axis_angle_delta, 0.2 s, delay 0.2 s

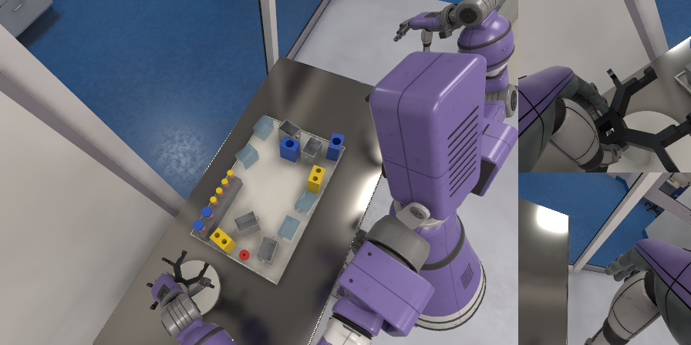R 323 -517 283, 0 0 -100, 96 -27 0, 96, tips 15 -12 123, 21 106 124, 4 106 125, -12 107 122. L 425 495 147, 1 -3 -100, -98 -19 0, 36, tips 16 -25 124, 24 -76 125, 6 -77 125, -10 -43 56. Base. Camera 150 319 1030, 34 -25 -91, -76 -64 -11

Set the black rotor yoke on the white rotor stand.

right position: 0.0 0.0 0.0; thumb: 0.0 0.0 0.0; index: 0.0 0.0 0.0; middle: 0.0 0.0 0.0; ring: 0.0 0.0 0.0
left position: 0.0 -0.1 -0.9; rotation: 0.07 -0.97 0.22 0.1; gripper: 2.1; thumb: 0.3 -2.7 -0.9; index: -0.1 1.6 -0.3; middle: -0.1 1.0 -0.2; ring: 0.0 0.0 0.0
base: 0.0 0.0 0.0
